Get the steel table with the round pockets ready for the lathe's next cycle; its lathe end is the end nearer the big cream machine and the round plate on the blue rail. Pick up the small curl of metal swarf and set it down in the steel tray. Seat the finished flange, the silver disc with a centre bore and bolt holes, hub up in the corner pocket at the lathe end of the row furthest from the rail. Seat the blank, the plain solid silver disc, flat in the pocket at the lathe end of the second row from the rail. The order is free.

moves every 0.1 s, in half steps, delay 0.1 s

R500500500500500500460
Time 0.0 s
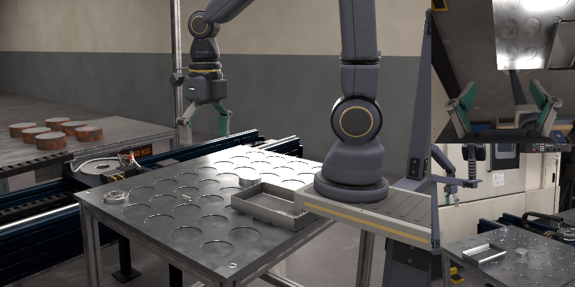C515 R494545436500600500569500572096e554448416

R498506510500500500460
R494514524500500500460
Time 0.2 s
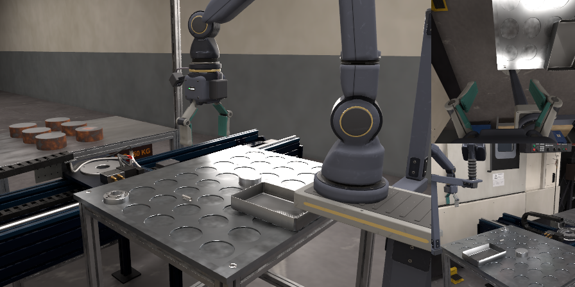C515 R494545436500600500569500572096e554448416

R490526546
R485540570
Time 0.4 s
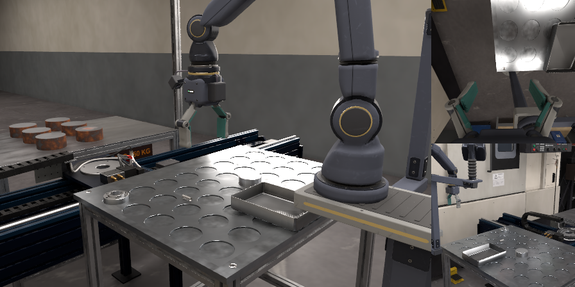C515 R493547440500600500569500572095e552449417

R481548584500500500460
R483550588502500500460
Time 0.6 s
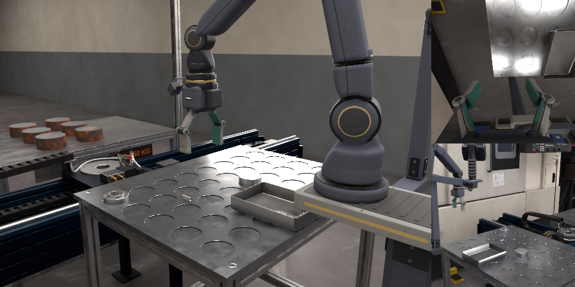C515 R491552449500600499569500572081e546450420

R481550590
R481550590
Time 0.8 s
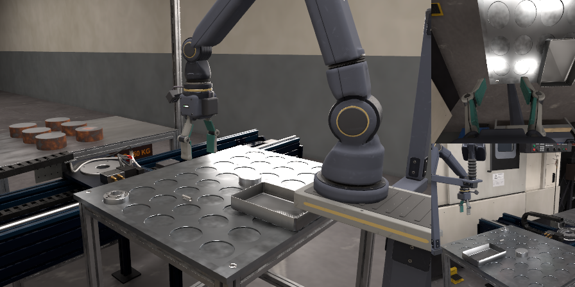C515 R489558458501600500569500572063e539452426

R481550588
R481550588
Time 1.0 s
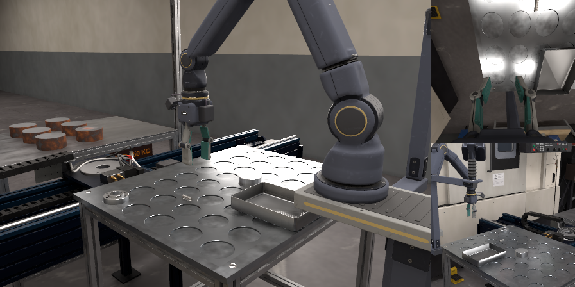C515 R487563468501600500569500572045e532456432

R481550590
R481550590
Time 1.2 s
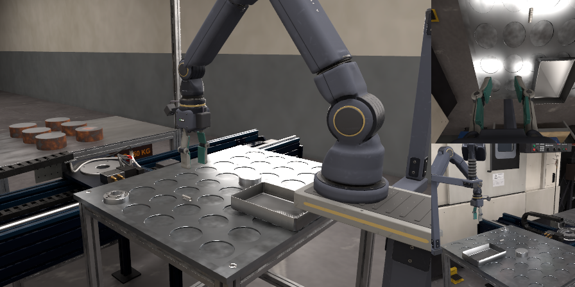C515 R485569478501600500569500572045e526461439

R479550588
R479550588
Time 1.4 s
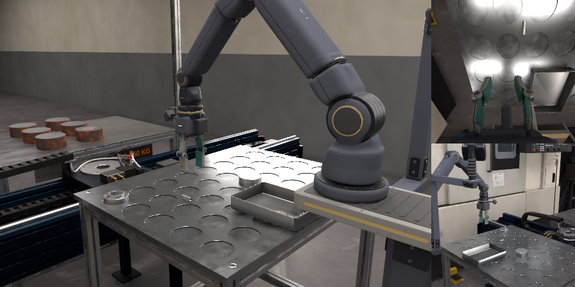C515 R483575488501600500569500572045e522467446

R481554588
R481558584
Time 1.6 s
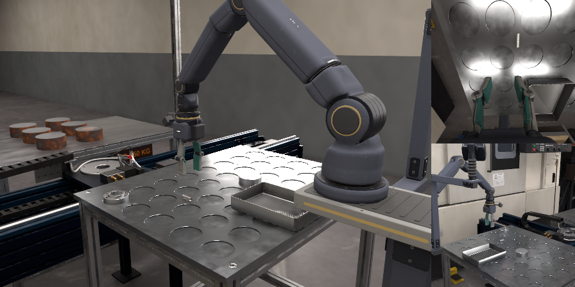C515 R481581498501600500569500572045e518474453

R481560576
R485560566
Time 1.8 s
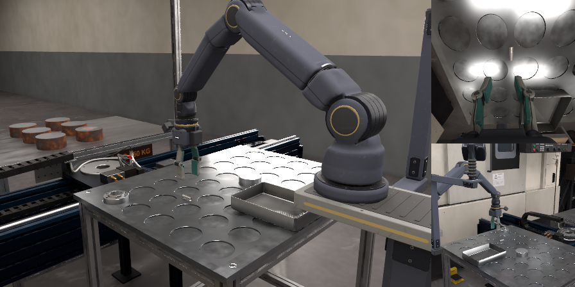C515 R479587507501600500569500572045e516482460

R488554548
R492542524
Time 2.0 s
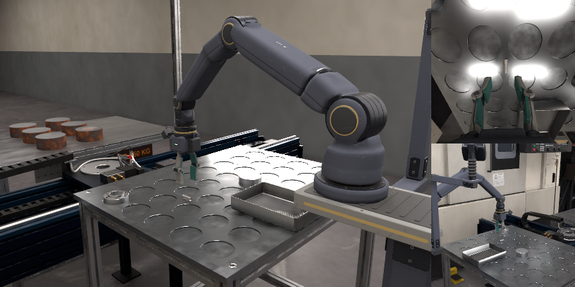C515 R477594514501600500569500572045e514491466

R496524508
R498508502500500502500
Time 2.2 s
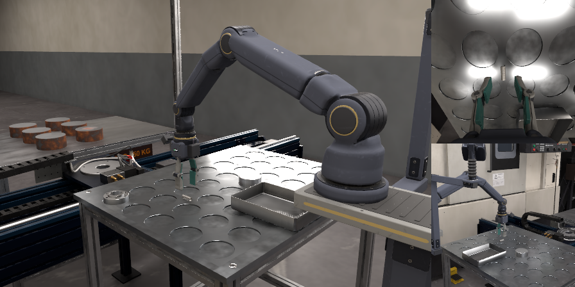C515 R477598516501600500569500572045e513496468

hold
hold
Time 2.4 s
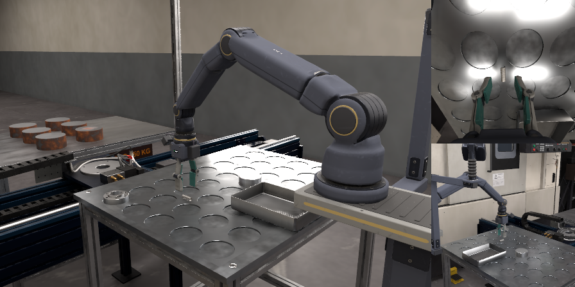C515 R477598516500600500569500572045e513497469

R500502500
R500512500
R500526500500500500460
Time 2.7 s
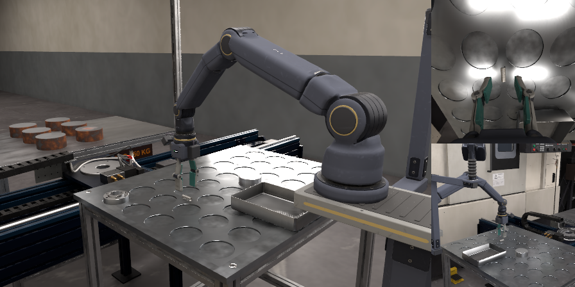C515 R477599516500600500569500572045e513497469

R500532500500500500460
R500534500500500500460
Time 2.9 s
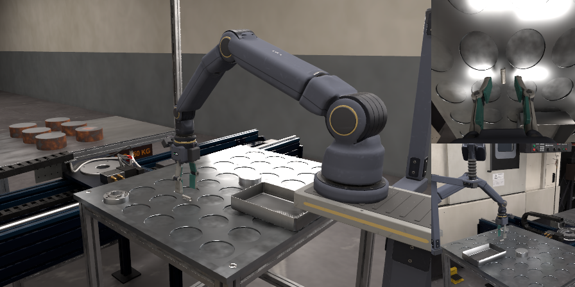C515 R477600516500600500569500572045e512498469

R500526500
R500516500
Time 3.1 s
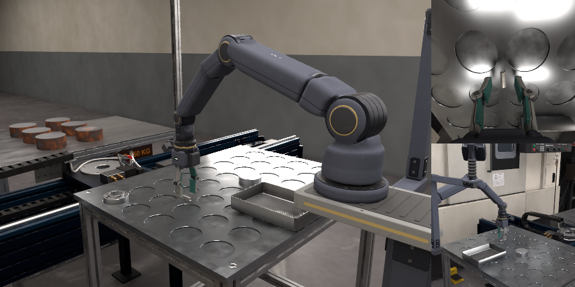C515 R477605516500600500569500572045e512501470

R500506500500500500460
R500502500500500500463
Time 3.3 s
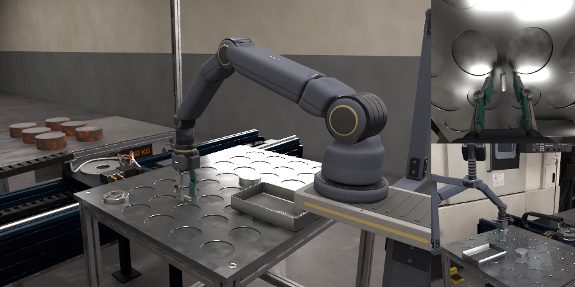C515 R476607516500600500569500572040e511502471

hold
hold
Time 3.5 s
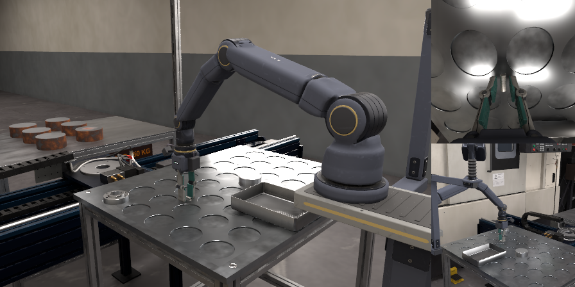C515 R476607516500600500569500572020e511502471

hold
hold
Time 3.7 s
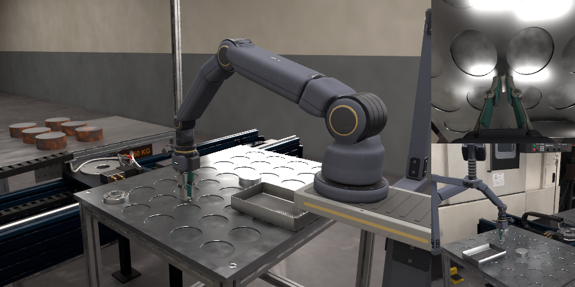C515 R476607516500600500569500572012e511502471

hold
R500498500
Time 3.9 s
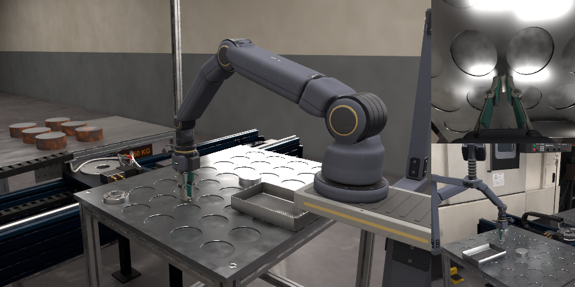C515 R477607516500600500569500572011e511502471

R500488500
R500476500
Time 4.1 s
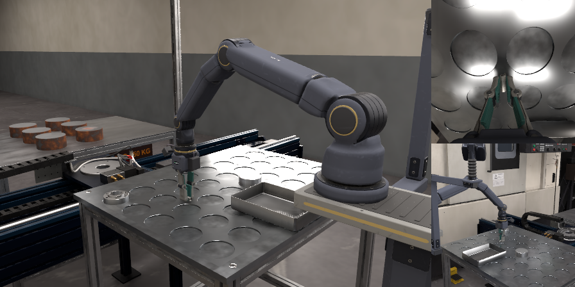C515 R477607516500600500569500572011e511502471

R500462500
R500456500
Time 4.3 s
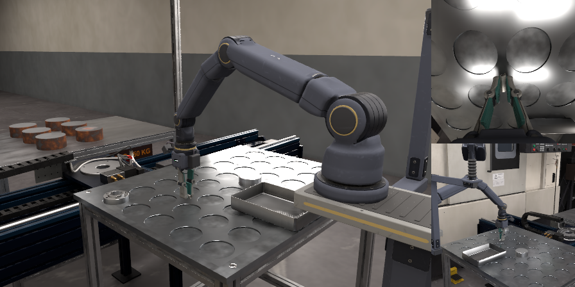C515 R477605516500600500569500572011e512500470

R502472500
hold
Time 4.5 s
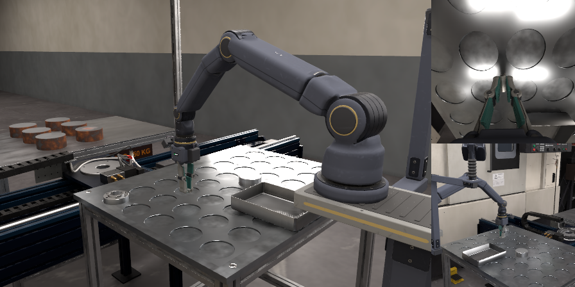C515 R477600516500600500569500572011e513497469

hold
hold
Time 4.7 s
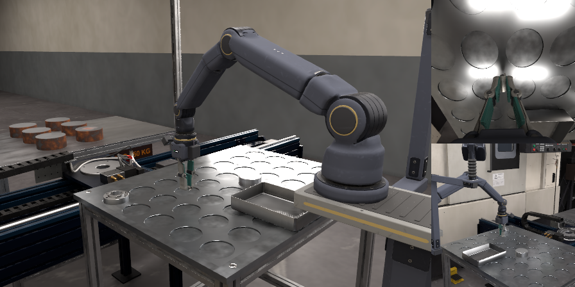C515 R477598516500600500569500572011e513496469

R510484498500502500500
R526470492500506500500
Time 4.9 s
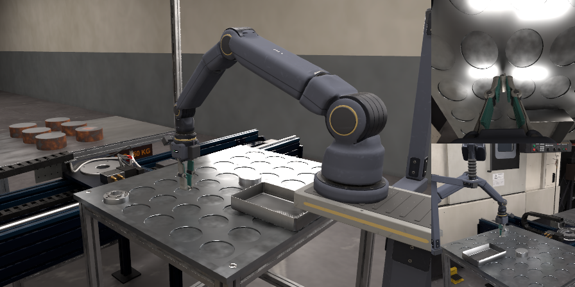C515 R477598516500600500569500572011e513496469

R556470484500510500500
R586476477500514500500
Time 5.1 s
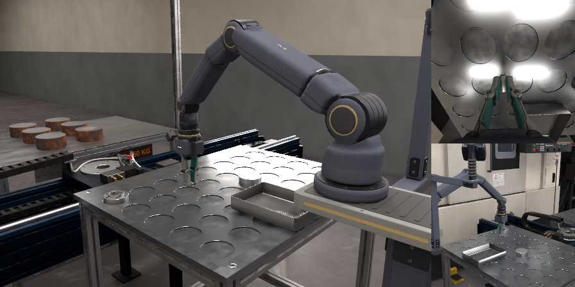C515 R481594515500600500571500570011e515492468

R602484473500516500500
R606494469498516498500
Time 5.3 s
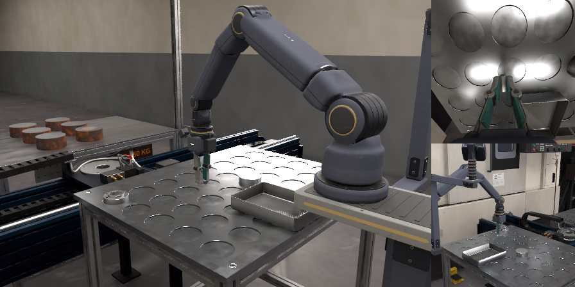C515 R489592513499600500574500567011e519485466

R606498469498514498500
R606500471500514498500
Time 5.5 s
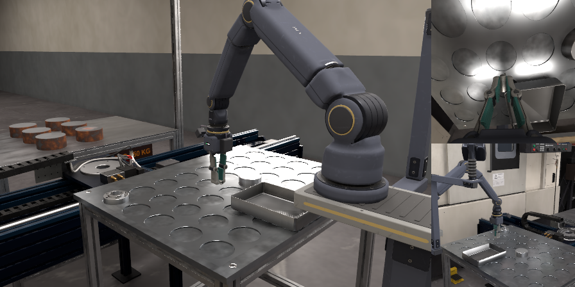C515 R501592509499600500578500562011e525479465

R606506471500514498500
R604512471498516500500
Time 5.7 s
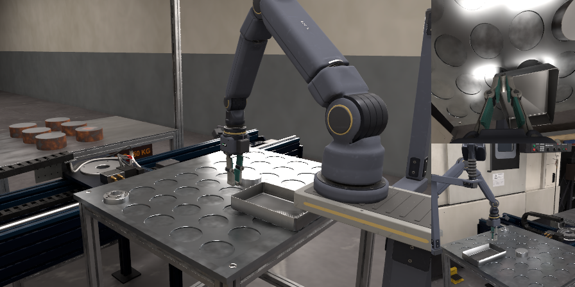C515 R515592505500600501582500557011e531475465

R592526473498514500500
R578540477500512498500
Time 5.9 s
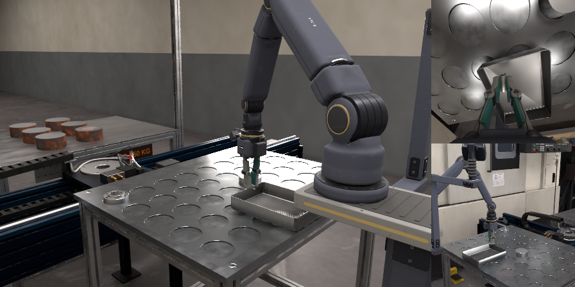C515 R527594502499600500586501551011e536472465

R552548486500510498500
R526548492500508500500
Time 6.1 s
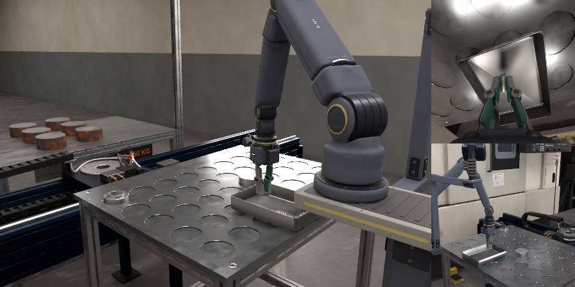C515 R535599500500600500588500548011e540473468

R508538498
R502526500500502500515
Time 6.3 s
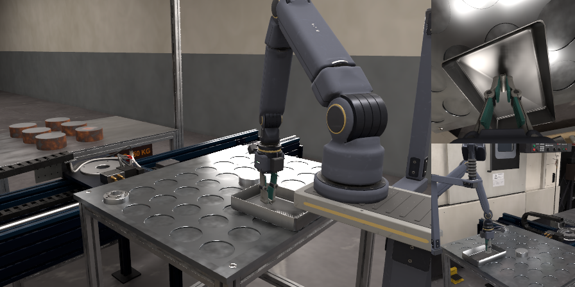C515 R536604499500600500589500545011e542477472

R500512500
hold
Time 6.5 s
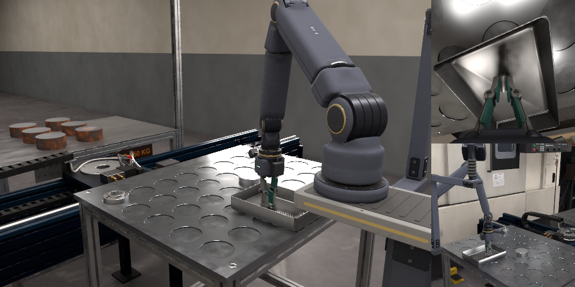C515 R537606499500600500589500545011e542479474

hold
hold
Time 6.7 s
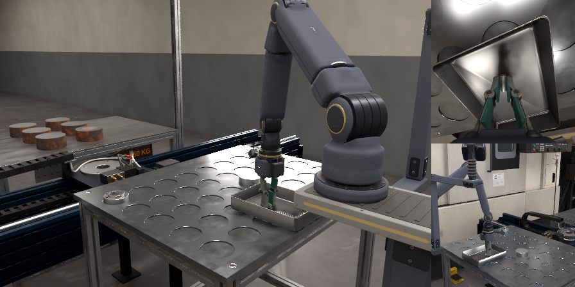C515 R537606500500600500589500545012e542479474

hold
hold
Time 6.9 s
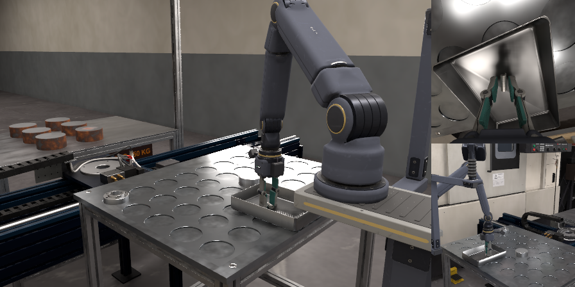C515 R536606499500600500589500545026e542479474

hold
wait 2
R500486500
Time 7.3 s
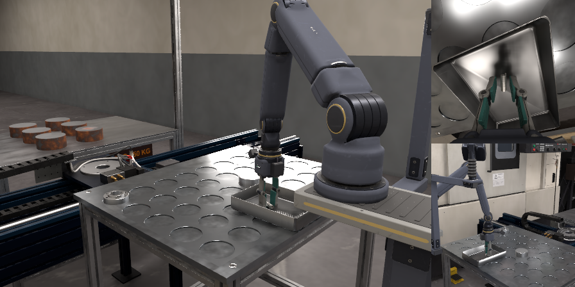C515 R536606500500600500589500545026e542479474

R498470504
R494458528
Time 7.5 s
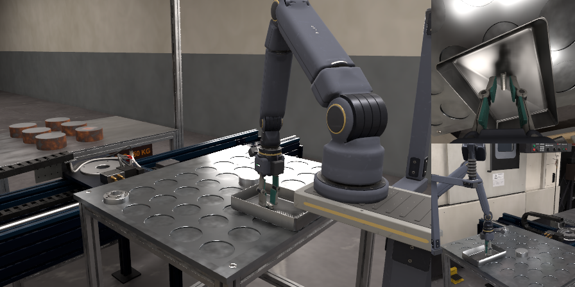C515 R536604500499600500589500545026e542478473

R491456558500502498540
R489470578500502498540
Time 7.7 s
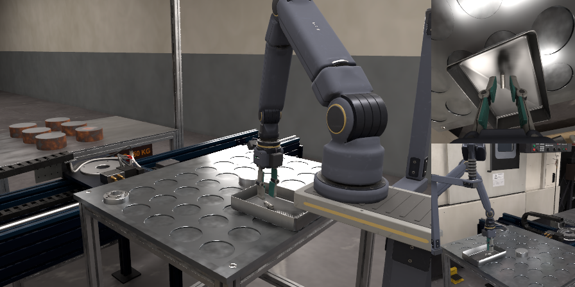C515 R536599504500600500589500545026e542476471

R485486590500502500540
R485494596500504500540
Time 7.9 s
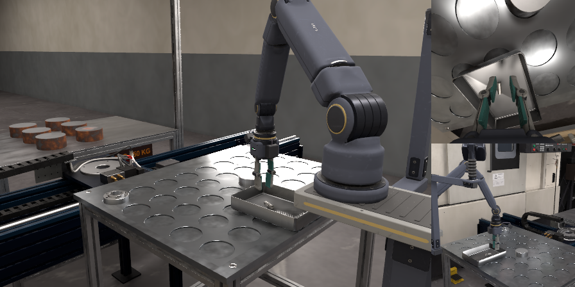C515 R534596513500600500590500544026e541476471

R485498596500504500540
R485502596500502500540
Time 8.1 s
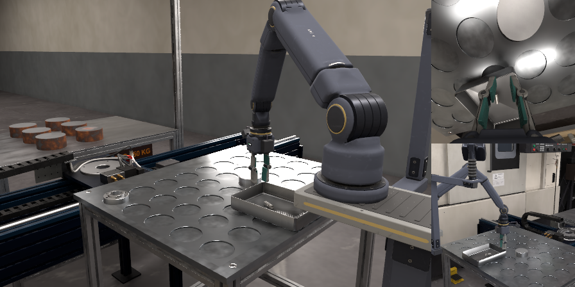C515 R532596524500600500590500543030e540481475

R485504594502502502540
R485506586502502502540
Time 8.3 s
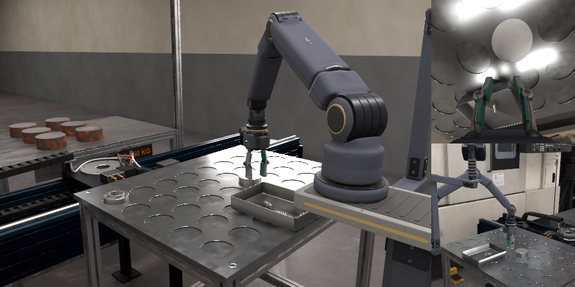C515 R530596535500600499591500542045e540488479

R487508576502502500540
R490512554502502500538
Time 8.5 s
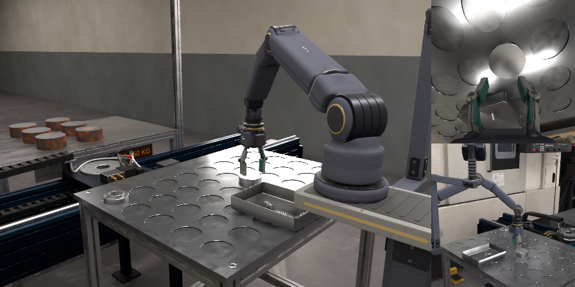C515 R529597544500600499591500541063e540495483

R494514532
R498508516
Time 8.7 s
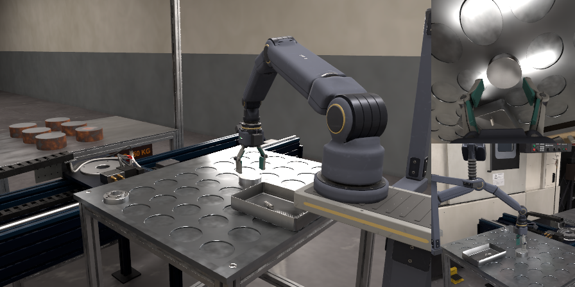C515 R528598549500600499591500541080e540501486

hold
hold
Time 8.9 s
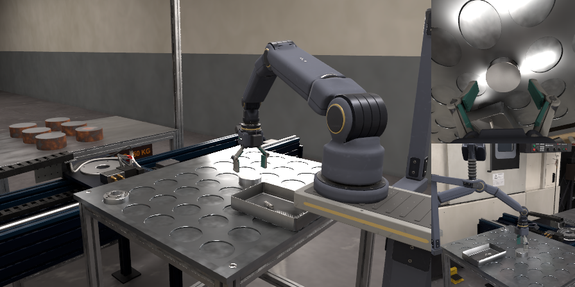C515 R528599550500600500591500541096e540504487

hold
R500514500
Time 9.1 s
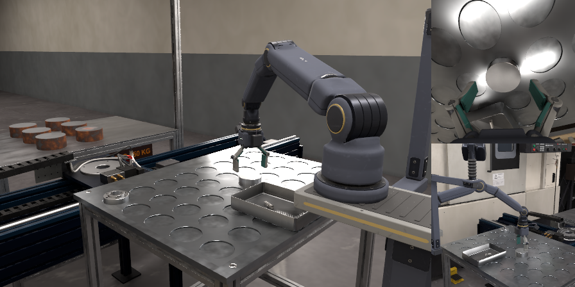C515 R528599550500600500591500541096e540504487

R500528498500500500460
R500536498500500500460
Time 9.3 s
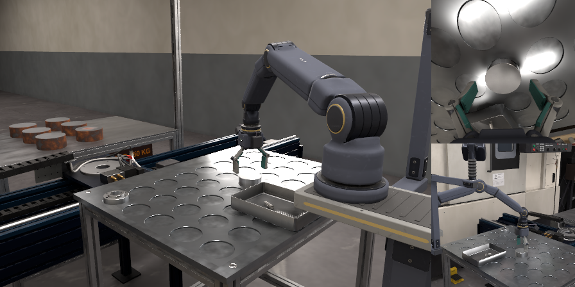C515 R528601550500600500591500541096e540504487

R500536500500500500460
R500528500
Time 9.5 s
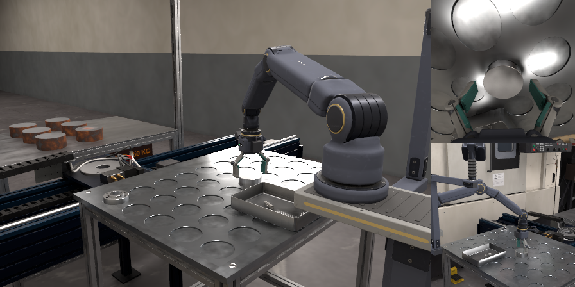C515 R528605550500600500591500541096e540507488

R500516500
R500508500500500500460
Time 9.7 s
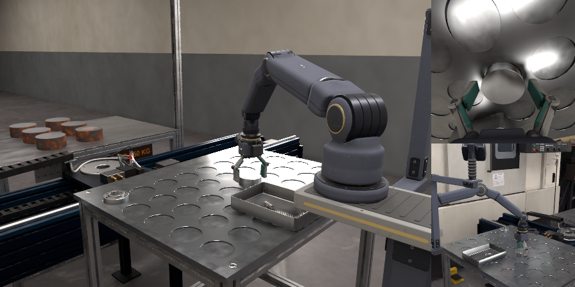C515 R528607550500600500591500541092e540509489

R500502500500500500460
R500500500500500500460
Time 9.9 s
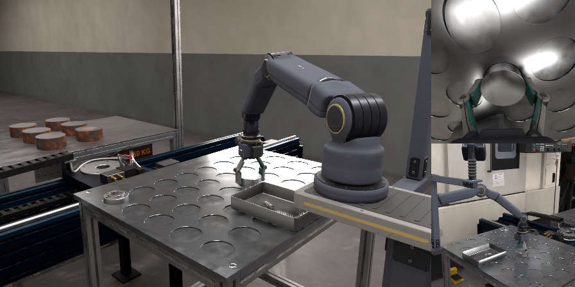C515 R528608550500600500591500541076e540510489

R500500500500500500490
R500500500500500500490
